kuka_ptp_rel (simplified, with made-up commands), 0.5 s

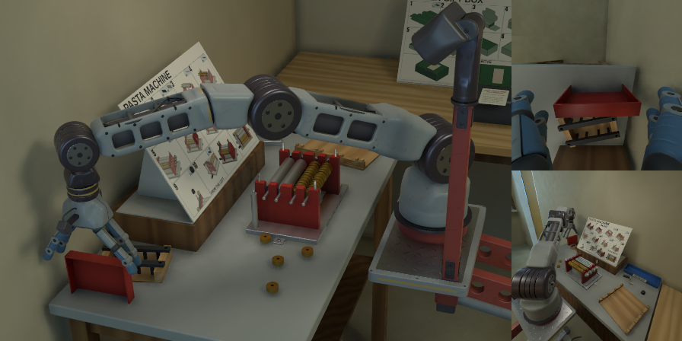R joints -40 61 37 0 82 38, 901 497 96, 1 0 -100, 100 4 1, 126, tips 19 -94 135, 18 92 137, -18 85 142, -18 -85 142. Torso joints 302. Base. Camera 100 1615 976, 33 -82 -46, -94 -35 -5

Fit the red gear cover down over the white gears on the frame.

PTP_REL {A1 0.00, A2 0.06, A3 1.22, A4 0.00, A5 -1.28, A6 0.01}
